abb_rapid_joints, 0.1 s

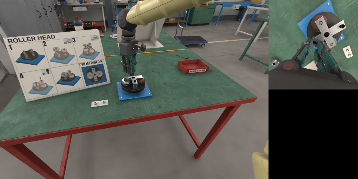R joints 140 23 44 101 -45 -68 5, 716 -69 923, 0 0 -100, -70 71 0, 19. Torso joints 404. Camera 135 -12 1263, 76 -11 -64, -14 -99 0
MoveAbsJ [140.4,22.5,44.1,100.8,-44.9,-67.8,5.0], vmax, fine, tool0;
g_MoveTo 18.9;
Set_torso [404.5];

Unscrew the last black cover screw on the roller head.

MoveAbsJ [144.0,19.2,38.1,100.7,-39.4,-64.2,29.1], vmax, fine, tool0;
